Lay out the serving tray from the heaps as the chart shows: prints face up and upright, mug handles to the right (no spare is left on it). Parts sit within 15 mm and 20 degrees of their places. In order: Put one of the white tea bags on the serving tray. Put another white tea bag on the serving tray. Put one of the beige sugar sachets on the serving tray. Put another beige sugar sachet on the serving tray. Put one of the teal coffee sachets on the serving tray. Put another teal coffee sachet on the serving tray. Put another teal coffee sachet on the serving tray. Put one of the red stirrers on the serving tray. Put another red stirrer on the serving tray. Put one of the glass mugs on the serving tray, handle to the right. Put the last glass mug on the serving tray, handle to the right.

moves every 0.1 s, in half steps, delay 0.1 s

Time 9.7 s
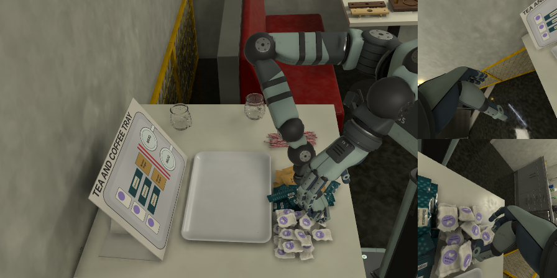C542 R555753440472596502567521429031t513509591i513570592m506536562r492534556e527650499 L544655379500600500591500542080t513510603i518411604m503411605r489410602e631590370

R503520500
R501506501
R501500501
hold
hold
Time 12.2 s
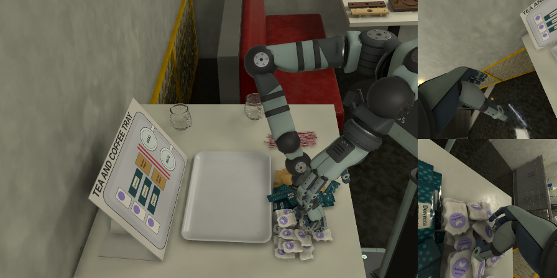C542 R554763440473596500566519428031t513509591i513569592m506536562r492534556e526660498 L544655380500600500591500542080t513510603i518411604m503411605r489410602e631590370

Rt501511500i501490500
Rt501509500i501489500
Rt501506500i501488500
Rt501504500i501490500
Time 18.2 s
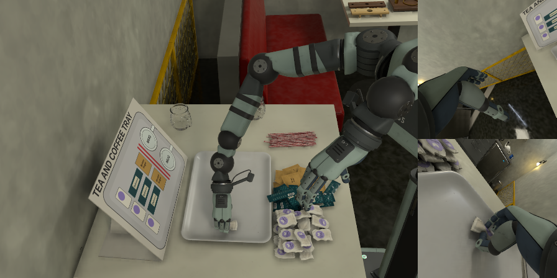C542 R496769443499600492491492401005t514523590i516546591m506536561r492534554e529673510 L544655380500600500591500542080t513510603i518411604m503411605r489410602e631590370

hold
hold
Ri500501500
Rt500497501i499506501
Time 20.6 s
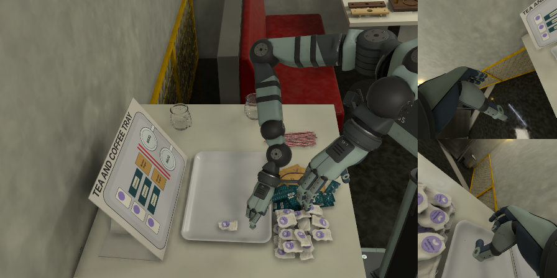C542 R521753436485598491445484418031t512509592i513569592m505536562r492534555e531667521 L544655380500600500591500542080t513510603i518411604m503411605r489410602e631590370

R561490483497536508500
R561492483497534508500
R561492483498534507500
R561492486498536507500
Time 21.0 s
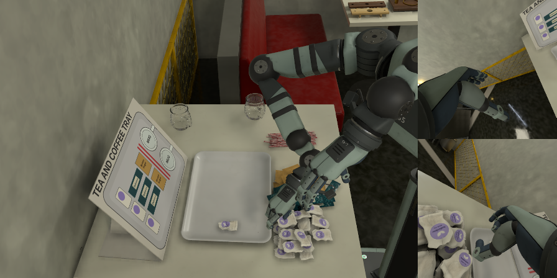C542 R534751432478597494427479435031t512509592i513569592m505536562r492534555e530675511 L544655380500600500591500542080t513510603i518411604m503411605r489410602e631590370

R561494486497536508500
R558496486497534508500
R553504489498530507500
R540518493498524504500
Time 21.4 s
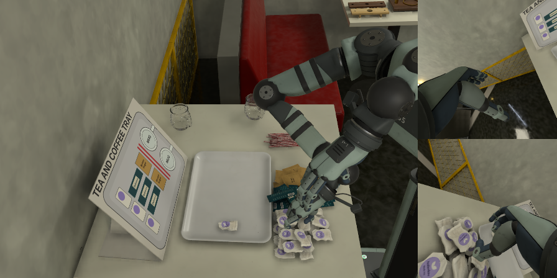C542 R546750429472596498414474457031t512509592i513569592m505536562r492534555e532685495 L544655379500600500591500542080t513510603i518411604m503411605r489410602e631590370

R526530495500514503500
R513534499
R504530502
hold
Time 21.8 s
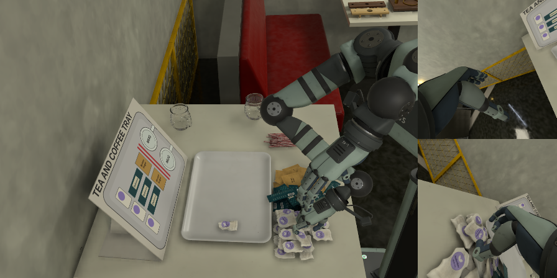C542 R551756428470595501411472465031t512509592i513569592m505536562r492534555e536692486 L545655379500600500591500542080t513510603i518411604m503411605r489410602e631590370

hold
hold
R499510501
R494520503
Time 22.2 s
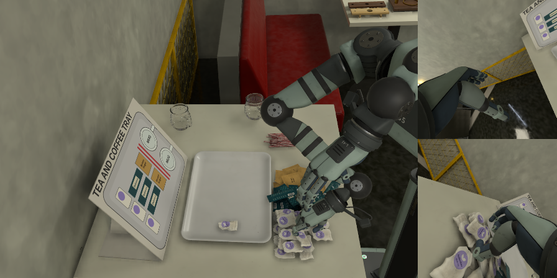C542 R551758428470595501411472465031t512509592i513569592m505536562r492534555e536692486 L544655379500600500591500542080t513510603i518411604m503411605r489410602e631590370

R496520504
R497516503
R496514501
R496514501
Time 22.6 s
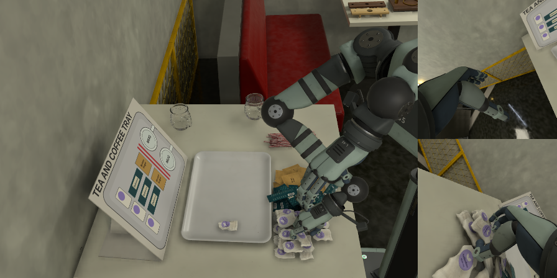C542 R549762428470595501411472465031t512509592i513569592m505536562r492534555e537693486 L544655379500600500591500542080t513510603i518411604m503411605r489410602e631590370

R499508501
R501502501
hold
Rt501502499i501497500
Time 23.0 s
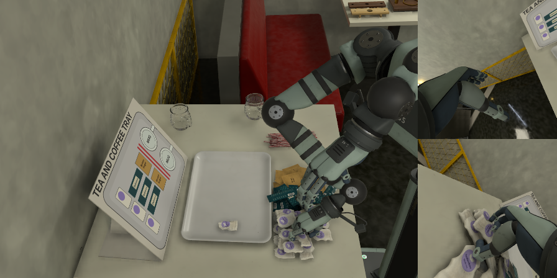C542 R549764428470595501411472465031t512509592i513569592m505536562r492534555e537693485 L544655379500600500591500542080t513510603i518411604m503411605r489410602e631590370

Rt501506499i501494500
Rt501509499i501490500
Rt501511500i501489500
Rt501510500i501488500
Ri502489500
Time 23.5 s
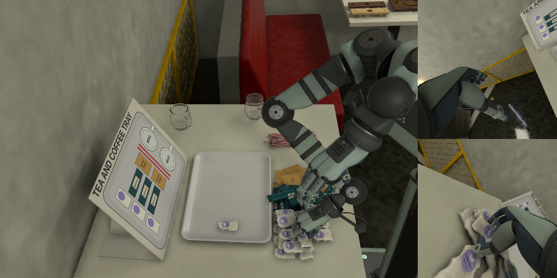C542 R549764428470595501411472465019t514517591i514561592m505536562r492534555e537693485 L544655379500600500591500542080t513510603i518411604m503411605r489410602e631590370

Ri501495500
Rt501504500i501494500
Rt500506500
Rt500501499i500498499
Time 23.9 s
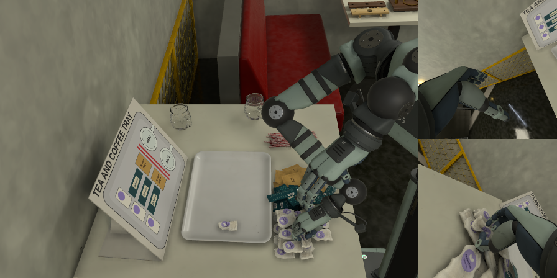C542 R549764428470595501411472465007t514524591i515552592m505536562r492534555e537693485 L544655379500600500591500542080t513510603i518411604m503411605r489410602e631590370

Rt500497499i500498499
Rt500497499i500498499m500500499r500500499
hold
Ri500498500
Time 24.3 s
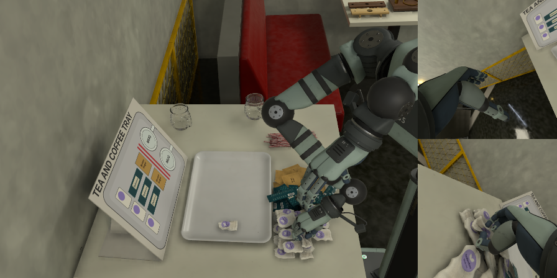C542 R549764428470595501411472465005t515524590i515549591m505536562r492534555e537693486 L544655379500600500591500542080t513510603i518411604m503411605r489410602e631590370

R504496502
R506488500
R506480500499500501500
R504476502
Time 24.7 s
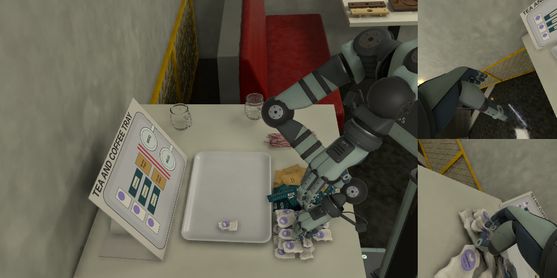C542 R549763428470595501411472465005t514524590i515547592m505536561r492534554e537693486 L544655379500600500591500542080t513510603i518411604m503411605r489410602e631590370

R504470502
R504460502
R501456501
R500464503
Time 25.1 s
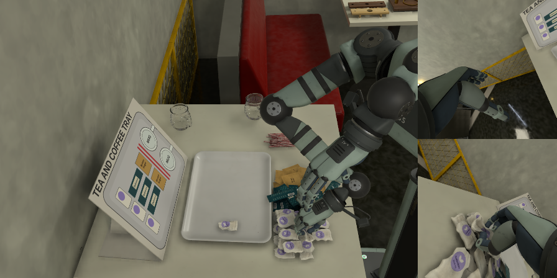C542 R550756428470595500411472465005t515524590i515547592m505536561r492534554e536691487 L544655379500600500591500542080t513510603i518411604m503411605r489410602e631590370

R501476501
R500488500
hold
hold
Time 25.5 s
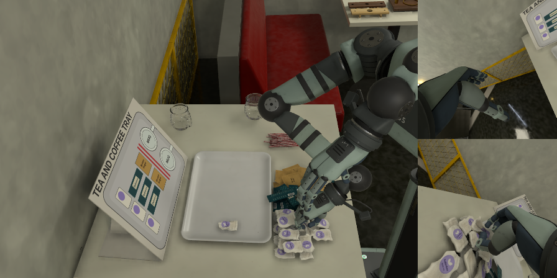C542 R550750428470595500411472465005t515524590i515547592m505536561r492534554e535690488 L544655379500600500591500542080t513510603i518411604m503411605r489410602e631590370

hold
hold
R504500502
hold
hold
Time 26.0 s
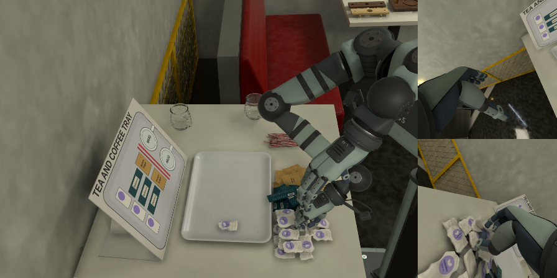C542 R550751428470595500411472465005t515524590i515547592m505536561r492534554e535690488 L544655379500600500591500542080t513510603i518411604m503411605r489410602e631590370

hold
hold
R489502505501490499500
R474502511502478496500
R464502515502470493500
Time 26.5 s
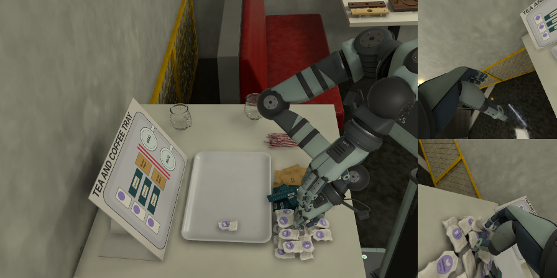C542 R548751429470596499413473460005t515524590i515547592m505536561r492534554e534689490 L545655379500600500591500542080t513510603i518411604m503411605r489410602e631590370

R460504519503464492500
R457504519503462492500
R457504516503464494500
R460506516503464494500e487424524
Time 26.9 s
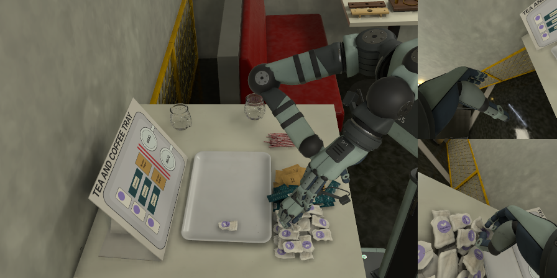C542 R539752432477597494425478438005t515524590i515547592m505536561r492534554e529676501 L544655380500600500591500542080t513510603i518411604m503411605r489410602e631590370

R460504516503464492500e493440534
R458504520503464492500e499454542
R457504519503462492500
R459506517503462492500
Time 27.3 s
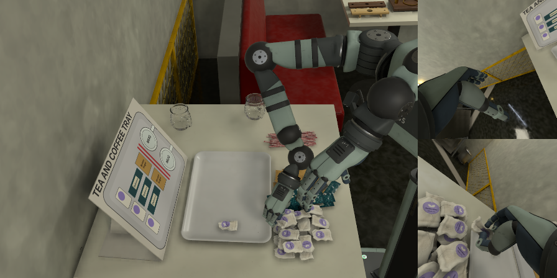C542 R531753435483598492441483421005t515524590i515547592m505536561r492534554e527662507 L544655379500600500591500542080t513510603i518411604m503411605r489410602e631590370

R457506516503464492500
R459506515503464492500
R460506513504462493500
R464506512503462494500
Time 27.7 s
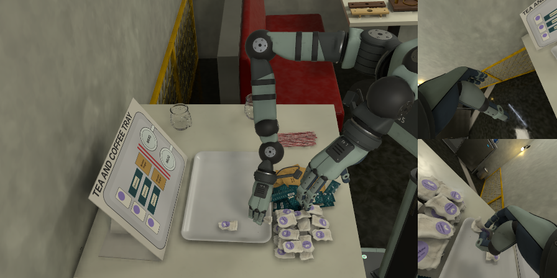C542 R520755439492599491468489406005t515524590i515547592m505536561r492534554e528656512 L544655380500600500591500542080t513510603i518411604m503411605r489410602e631590370

R469510511502466493500
R473520509502476493500
R479530509502486496500
R489540505501492499500
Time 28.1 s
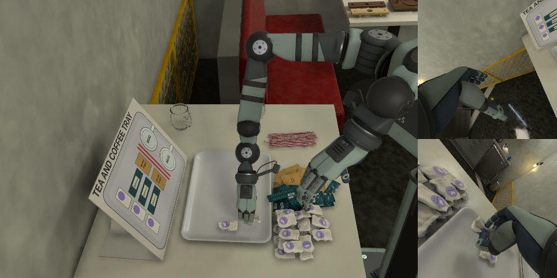C542 R513759442499600491489491401005t515524590i515547592m505536561r492534554e527655510 L544655380500600500591500542080t513510603i518411604m503411605r489410602e631590370

R499544501
R501536499
R504526499
R503512500
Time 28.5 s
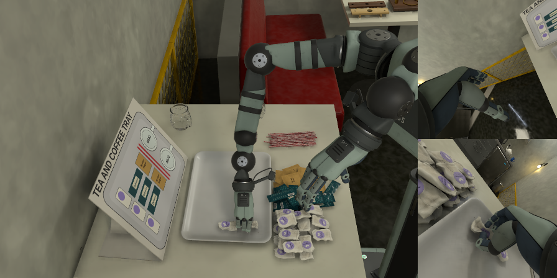C542 R512767442500600492491492401005t515524590i515547592m505536561r492534554e527662506 L544655380500600500591500542080t513510603i518411604m503411605r489410602e631590370

hold
hold
hold
hold
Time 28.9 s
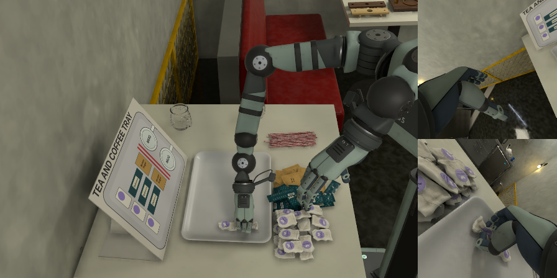C542 R512769442500600491491491401005t515524590i515547592m505536561r492534554e527664506 L544655380500600500591500542080t513510603i518411604m503411605r489410602e631590370

Ri500501500
Rt499496501i499506501
Rt499492501i498513500m500501501r500500501
Rt499491501i498515500m500501502
Rt500493500
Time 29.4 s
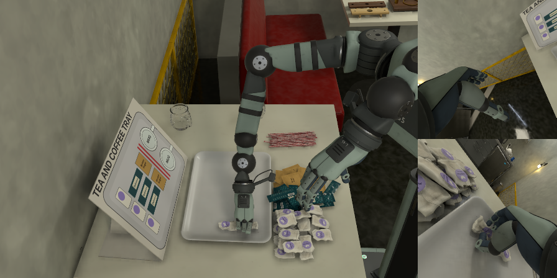C542 R512769442500600492491492401011t514521591i515552592m505536561r492534554e527664506 L544655380500600500591500542080t513510603i518411604m503411605r489410602e631590370

hold
Rt500499500
hold
R501492499
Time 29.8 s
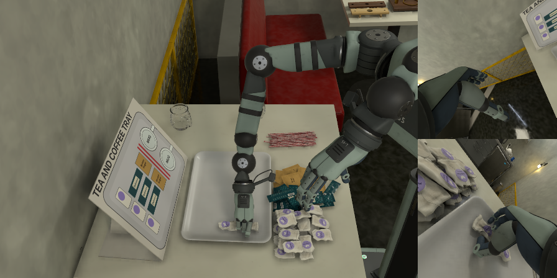C542 R512769442499600492491492401023t514515591i513563592m505537563r492534555e527664506 L544655380500600500591500542080t513510603i518411604m503411605r489410602e631590370

R501476499
R506458500t500497500i500503500e500470514
R514442500t498494500i499506499e501456521
R530440499506494500500i499506500e501448510
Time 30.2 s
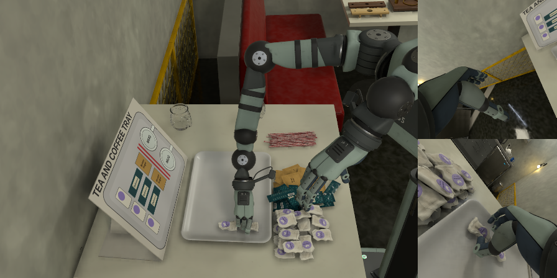C542 R512764442499600492491492401023t514514591i513564592m505537563r492534555e527660508 L544655380500600500591500542080t513510603i518411604m503411605r489410602e631590370

R551454498514482498500t499496500e500446489
R567468497521474496500e499450467
R576476499524474496500e501452460
R579480499524474496500e503456453
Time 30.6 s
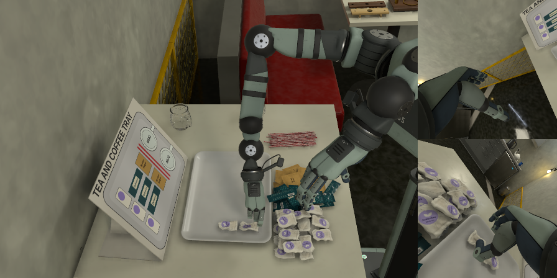C542 R522754442501600501502501400032t512509591i513570592m505537563r492534555e527648507 L544655380500600500591500542080t513510603i518411604m503411605r489410602e631590370

R581482501524472496500e504462449
R569490500521476496500e504476446
R550510500514484498500
R530526499507492499500
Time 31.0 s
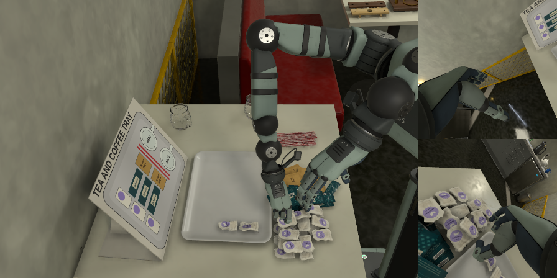C542 R538751443502598518521517404032t512509591i513570592m505537563r492534555e528640496 L544655379500600500591500542080t513510603i518411604m503411605r489410602e631590370

R513534502
R503528503
R501516501
R501506499
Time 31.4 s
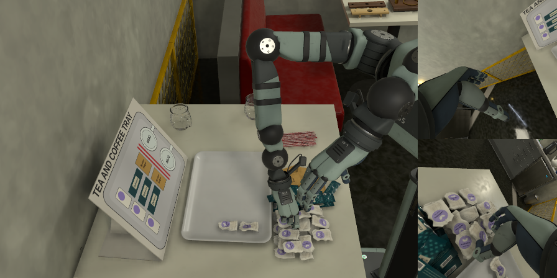C542 R542757443502598522525520405032t512509591i513570592m505537563r492534555e527645492 L544655379500600500591500542080t513510603i518411604m503411605r489410602e631590370

hold
hold
hold
hold
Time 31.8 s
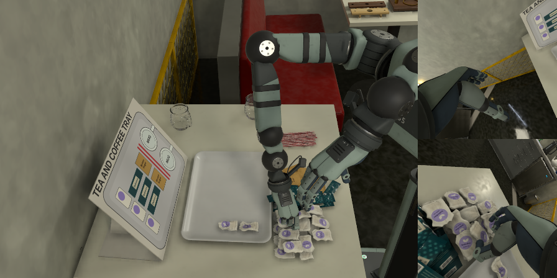C542 R542758442502598521525520405032t512509591i513570592m505537563r492534555e527645491 L544655379500600500591500542080t513510603i518411604m503411605r489410602e631590370

hold
R501508504503500500500
R501518504504502502500
R501520504504502502500
R498516504
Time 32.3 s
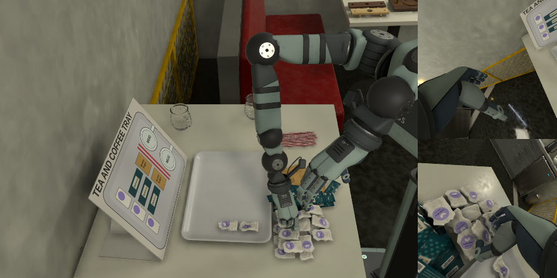C542 R541760443502597523524522405032t512509591i513570592m505537563r492534555e527647490 L544655380500600500591500542080t513510603i518411604m503411605r489410602e631590370

R501514504
R503514506
hold
hold
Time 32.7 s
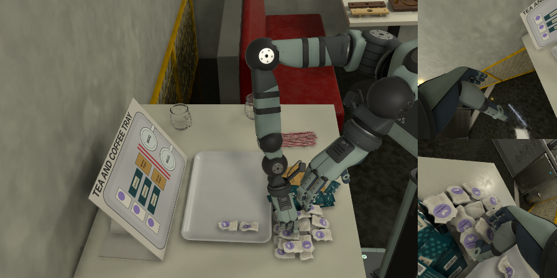C542 R541763444502597524524523406032t512509591i513570592m505537563r492534555e527650489 L544655379500600500591500542080t513510603i518411604m503411605r489410602e631590370

hold
Rt501504500i501497500
Rt501507500i501493500
Rt501510500i501490500
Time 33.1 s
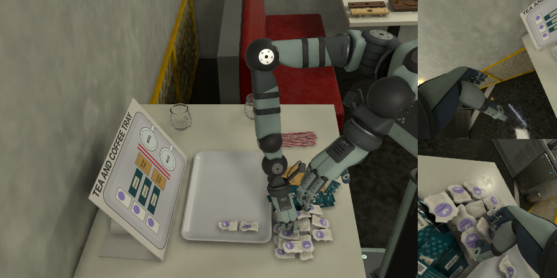C542 R541764444502597524524523406032t512509591i513570592m505537563r492534555e527650490 L544655379500600500591500542080t513510603i518411604m503411605r489410602e631590370

Rt501509500i501489500
Rt501509500i501489500
Ri501489500
Rt501505499i501494499
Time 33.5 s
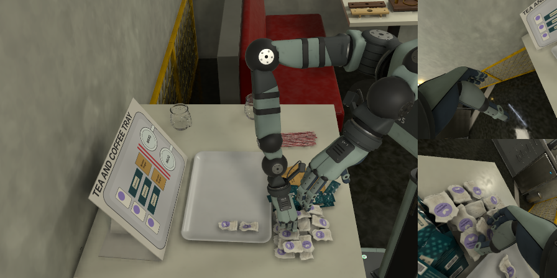C542 R541764444502597524524523406015t514520591i514558592m505537563r492534555e527650490 L544655379500600500591500542080t513510603i518411604m503411605r489410602e631590370

Rt501505499i501494499
Rt501507499i501496499
Rt500501500i500499500
Rt500496500i500498500m500500499
